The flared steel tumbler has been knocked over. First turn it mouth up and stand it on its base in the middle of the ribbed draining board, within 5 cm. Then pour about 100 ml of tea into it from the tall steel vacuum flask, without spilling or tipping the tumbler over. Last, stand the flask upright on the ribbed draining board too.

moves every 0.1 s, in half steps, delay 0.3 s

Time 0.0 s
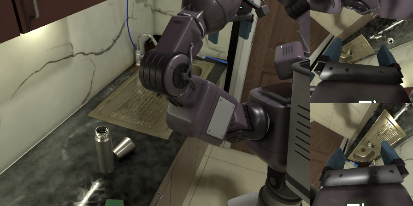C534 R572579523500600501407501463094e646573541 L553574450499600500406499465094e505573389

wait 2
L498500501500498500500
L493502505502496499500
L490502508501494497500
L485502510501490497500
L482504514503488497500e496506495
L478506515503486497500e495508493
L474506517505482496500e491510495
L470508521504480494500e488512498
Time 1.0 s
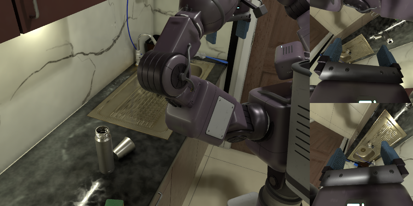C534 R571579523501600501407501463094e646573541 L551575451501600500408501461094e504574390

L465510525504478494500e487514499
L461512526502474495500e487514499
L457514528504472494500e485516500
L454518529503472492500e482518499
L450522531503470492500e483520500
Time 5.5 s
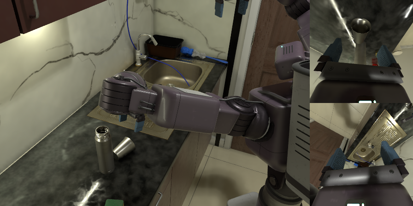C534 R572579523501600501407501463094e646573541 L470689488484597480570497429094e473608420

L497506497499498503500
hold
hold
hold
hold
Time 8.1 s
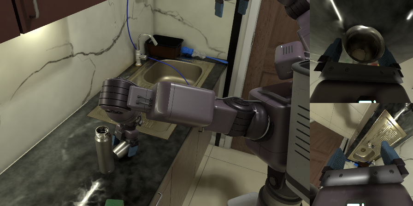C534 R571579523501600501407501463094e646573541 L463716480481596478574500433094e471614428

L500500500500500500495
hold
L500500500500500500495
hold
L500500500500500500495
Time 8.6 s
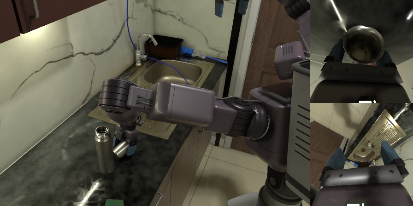C534 R571579523501600501407501463094e646573541 L463716480481596478574500433079e471614428

hold
L500500500500500500495
hold
L500500500500500500495
hold
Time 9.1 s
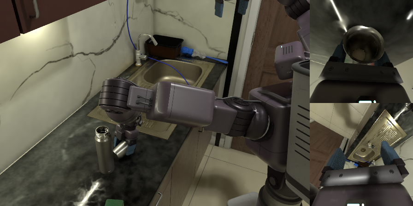C534 R571579523501600501407501463094e646573541 L463716480481596478574500433069e471614428

L500500500500500500495
L500494500
L500484500
L500472500
L501462502
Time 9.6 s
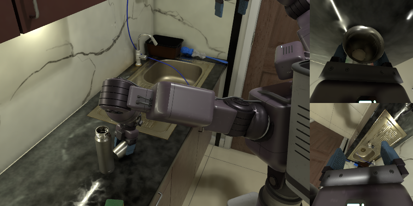C534 R571579523501600501407501463094e646573541 L463716480481596478574500433065e471614428

L501456502
L501454502
L500458500
L501466497
L502476499
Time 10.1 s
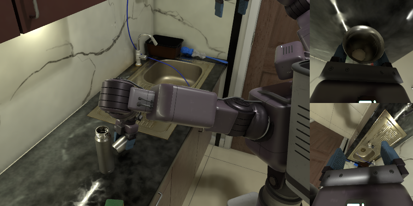C534 R572579523501600501407501463094e646573541 L463707480481596479574500433065e472611422

hold
hold
hold
hold
L507498508504494500500
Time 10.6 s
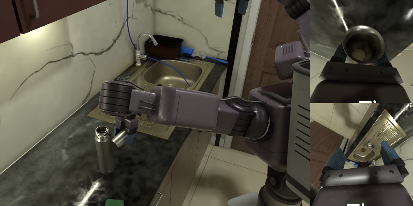C534 R571579523501600501407501463094e646573541 L463702480481596478574500433065e472610419

L516498517510490503500
L524496527517484504500
L529496534521480504500
L533492539524476506500
L534492542526476507500
L537492543526474507500
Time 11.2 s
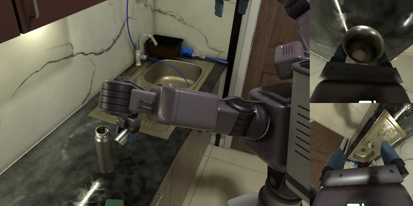C534 R571579523501600501407501463094e646573541 L466701484481597484580506440065e472610420

L537494543526474507500e500496522
L537494543526474507500e500496526
L537494543529474508500e500498528
L534492542528472506500
L535490544528474506500
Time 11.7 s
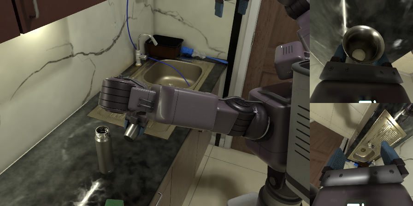C534 R571579523501600501407501464094e646573541 L477700495475597504590524465065e472609425

L533490545526474507500
L532492543527474509500
L532494543526474507500
L532494543526474507500
L528496547526474507500
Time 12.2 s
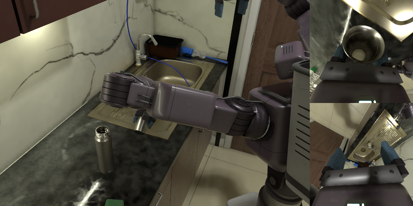C534 R571579523501600501407501463094e646573541 L485698505468593518594534491065e472610431

L523496551529472508500e507506560
L514496557529472508500e508510563
L508496563526474507500
L498500570526474507500
L491500579526474507500
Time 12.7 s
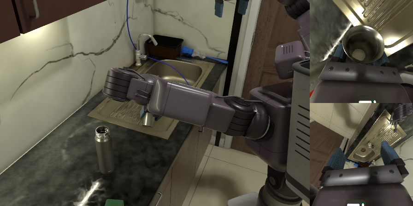C534 R572579523500600501407501463094e646573541 L493697518455583532589539525065e472612446

L489502575527474509500
L489502574527474509500e516524562
L487504574527474509500e522524565
L487504574526474507500e523526564
L489502574528474506500e525530561
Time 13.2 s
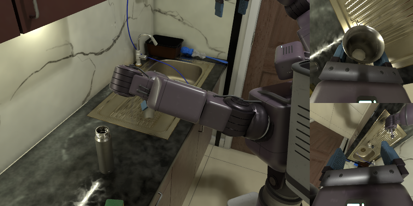C534 R572579522500600501407501463094e646573541 L492698535443573537579536551065e474618459

L490502571529474508500
L489502574527474509500
L489504574526474507500
L490502571526474507500
L490502571526474507500e543534558
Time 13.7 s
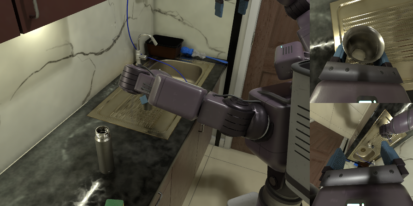C534 R571579523501600501407501463094e646574541 L489700554430560539562525575065e480625475

L489504569526474507500e545534558
L488504567525476507500e548536554
L490518556520482507500e542542546
L492526544515486505500e538540536
L496538523510490503500e529538525
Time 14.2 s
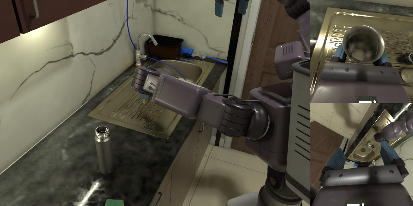C534 R572579523501600501407501463094e646574541 L486702574417546532539507592065e492636492

L499538513
L499538503503498501500
L498530501
L498520501
hold
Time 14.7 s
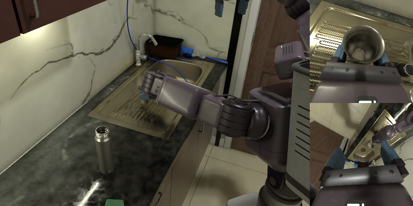C534 R572579523501600501407501463094e646573541 L485710581414541529532500595065e499645499

L500500500
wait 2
L500502500
L500506500
L502508499
L502510499
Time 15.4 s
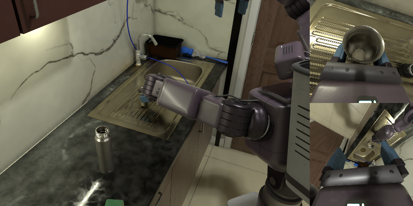C534 R571579523501600501407501463094e646573541 L485713581414541529532500595065e500647499

L500510500
L500500500
hold
hold
hold
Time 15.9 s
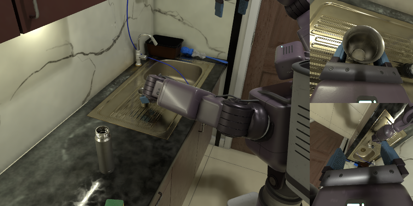C534 R572579522500600501407501463094e646573541 L485714581413541529532500595065e500648499

hold
hold
L500500500500500500529
hold
hold
hold
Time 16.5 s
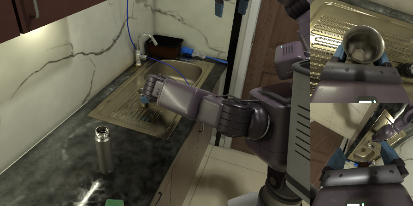C534 R572579523501600501407501463094e646573541 L485714581413541529532500595065e500648499

hold
hold
hold
L508494499
L519484494
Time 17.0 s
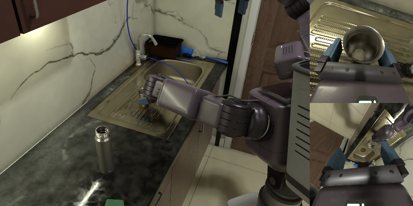C534 R572579523501600501407501463094e646573541 L485714581413541529532500595094e500648499

L535472490
L543464485
L549458478
L549456472500498500500
L538458461500494500500
L522466448500490500500e488456492
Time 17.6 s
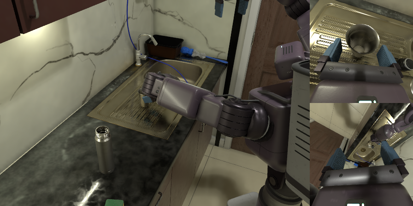C534 R572579523501600501407501463094e646573541 L492708578414541529532500595094e499643499

L502472430500486500500e484446487
L484476416500480500500e478440478
L471482400498476501500e466456464
L463482392498474501500e461462455
L464484389498474501500e464460452
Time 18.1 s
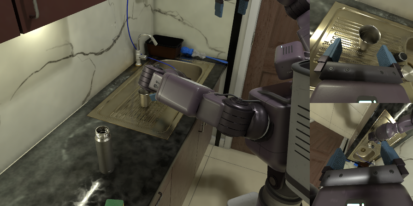C534 R572579523501600501407501463094e646573541 L499699566412541523525500597094e495632495

L466482393500474500500e465462450
L466482395500474500500e462472444
L466482395500474500500e460480438
L465484396498474501500e461484436
L466486395498474501500e465486434
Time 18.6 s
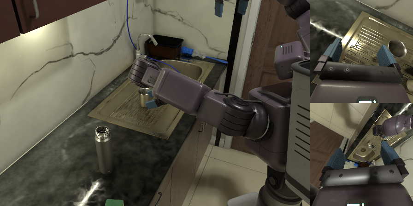C534 R572579523500600501407501463094e646573541 L492694542409541506507500600094e487624486

L466486393498474501500
L463484392500474500500
L464484389500476500500
L465484391500476500500e475480417
L467484390500474500500e479476416
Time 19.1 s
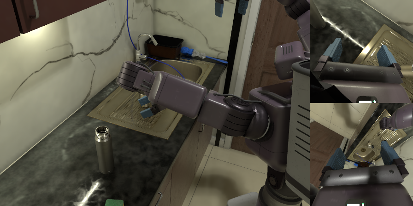C534 R572579523500600501407501463094e646573541 L484690516410540487485500599094e478619469

L469482392500474500500e486472417
L470484398498476501500e488476416
L469486407498478501500e494480421
L474490420500482500500e495488429
L479488437500484500500e499488438
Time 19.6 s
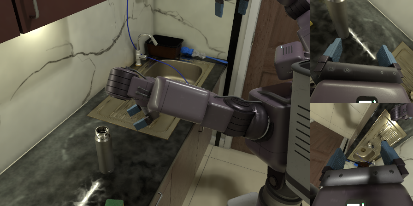C534 R572579523501600501407501464094e646574541 L476686489415541468465500594094e472614447

L489494461e501492465
L493498488
hold
hold
hold
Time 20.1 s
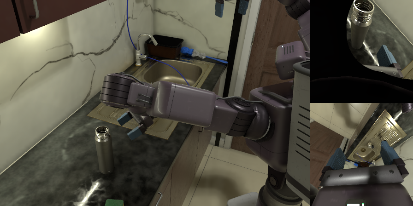C534 R571579523501600501407501463094e646574541 L470683471420541456452500588094e471611431

hold
hold
L500500504
hold
L501500502
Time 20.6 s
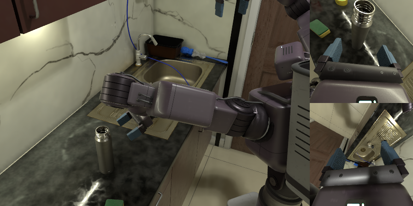C534 R571579523501600501407501463094e646574541 L470683471420540456452500588094e471611431

hold
hold
hold
L488504492500502500500
L476512484500504500500
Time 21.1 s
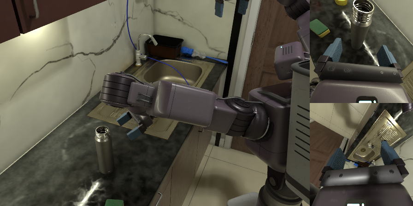C534 R571579523501600501407501463094e646574541 L470683471420540456452500588094e471611431

L464518474500506500500
L457520468500508500500
L454522465500510500500
L454520467500510500500
L457520472
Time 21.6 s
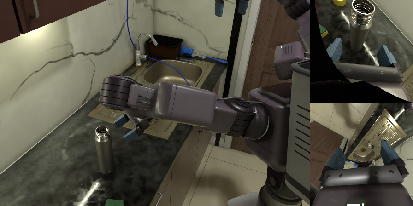C534 R571579523501600501407501463094e646574541 L466685468419540458454500589094e471611427

L461518477502504499500
L467516483
L475514486
L481512490
L484510493
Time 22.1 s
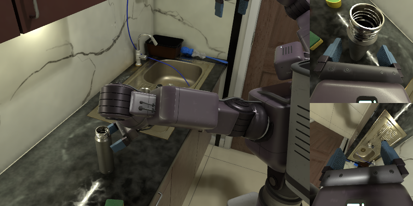C534 R571579523501600501407501463094e646574541 L454690461417541463459500591094e472612416

hold
hold
hold
L500500500500500500460
L500500500500500500460
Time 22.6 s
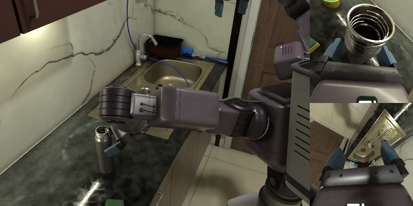C534 R572579523501600501407501463094e646574541 L450693458416541463460500592094e472612414

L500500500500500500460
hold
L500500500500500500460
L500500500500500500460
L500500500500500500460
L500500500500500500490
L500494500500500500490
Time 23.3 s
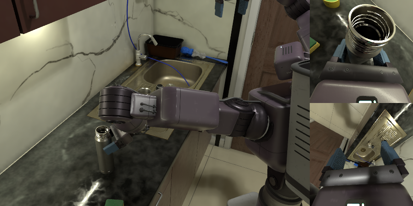C534 R572579523501600501407501463094e646574541 L450693458416541463460500592064e472612414

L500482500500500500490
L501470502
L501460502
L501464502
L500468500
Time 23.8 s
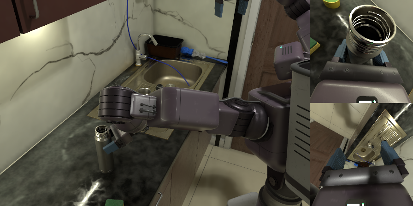C534 R571579523501600501407501463094e646574541 L449691458417541463460500592064e473612412

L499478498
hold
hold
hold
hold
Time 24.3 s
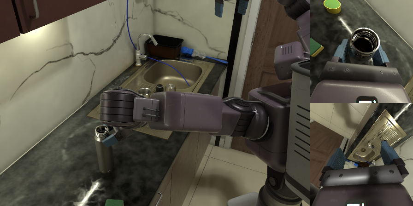C534 R571579523501600501407501463094e646574541 L450684458417541463460500592065e474611407

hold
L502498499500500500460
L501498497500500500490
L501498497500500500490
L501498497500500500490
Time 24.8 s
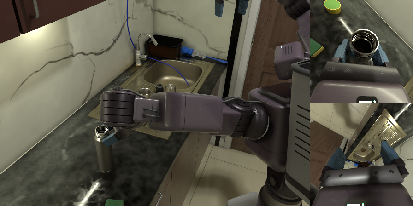C534 R571579523501600501407501463094e646574541 L450683458416541463460500592064e474611407

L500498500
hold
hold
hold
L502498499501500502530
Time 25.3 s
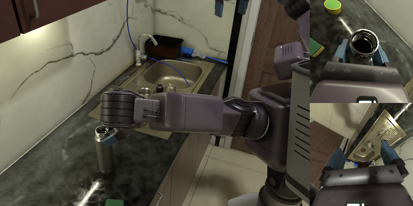C534 R571579523501600501407501463094e646574541 L450683458417541463460500592064e474611407

hold
hold
hold
hold
L500506500
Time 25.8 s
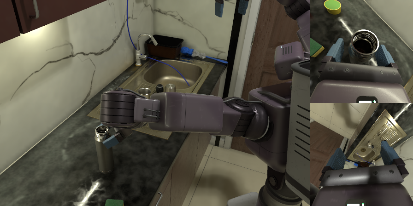C534 R572579523501600501407501463094e646574541 L450683458416541463460500592092e474611407

L498514501
L496524501
L496530500
L496530500
L495528498
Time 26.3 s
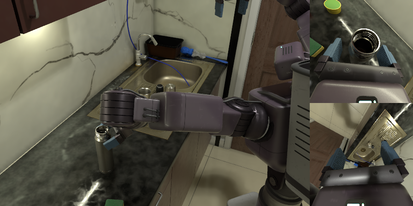C534 R572579523501600501407501463094e646574541 L450685458416541463460500592094e474611409

L496524500498502501500
L495520498
L497510499500500500500
hold
hold
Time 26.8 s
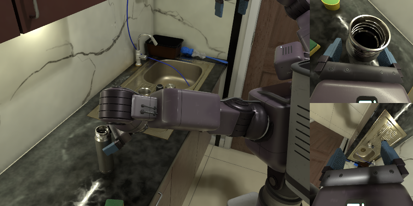C534 R571579523501600501407501463094e646574541 L448692458416540464461500592094e472613413

L500500500500500500460
L500502500500500500460
L500502500500500500460
hold
hold
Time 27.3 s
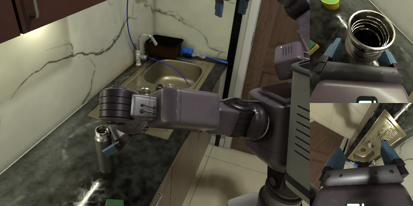C534 R572579523501600501407501463094e646574541 L448693458416540464460500592094e472613413

L500498500500500500460
L500500500500500500460
L500500500500500500490
L500498500500500500490
L500488500500500500490
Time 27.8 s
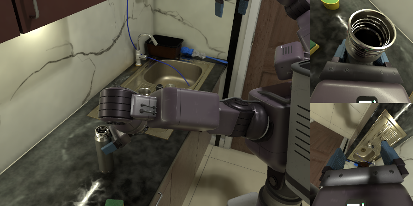C534 R571579523501600501407501463094e646574541 L448693458416540464460500592064e472613413

L502476499
L502464499
L502458499
L500460500
L501468502
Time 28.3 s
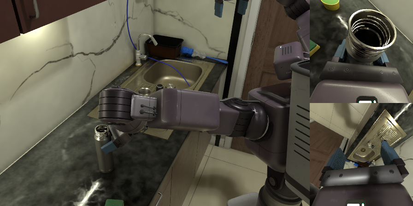C534 R571579523501600501407501463094e646574541 L448691458416540464460500592064e473612412

L500480500
hold
hold
hold
L508500520496506500500
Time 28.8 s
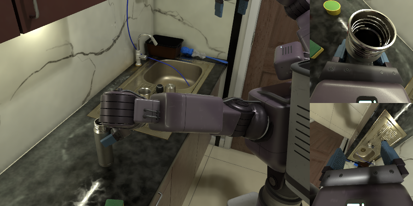C534 R571579523501600501407501463094e646574541 L448683458416540464460500592064e475611406

L515500543493512499500
L523500568488520496500
L527502584485524495500
L531504598483528496500e488502589
L531504604481528497500
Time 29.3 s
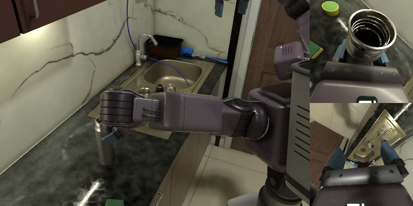C534 R571579523501600501407501463094e646574541 L450683463415540467465504594064e473611412

L533502610481530497500
L535502609481530495500
L535502609481532495500
L534504607481530495500e512498588
L536504606481530495500
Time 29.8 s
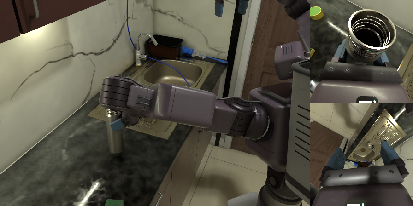C534 R571579523501600501407501463094e646574541 L456684485410539480486518597064e471612430

L536504606481530495500
L536508606481532495500
L533508610481532495500
L533506610481530495500e526502576
L535506609481530495500e531500576
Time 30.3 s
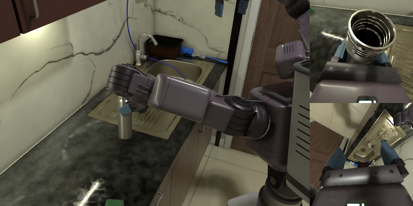C534 R572579523501600501407501463094e646573541 L466685514409542499516536592064e475613456

L537504608481530495500e533500571
L534504601479530496500e532504563
L532506584477524496500e532506558
L527512567474520500500e533508556
L519516548468512502500e533508551
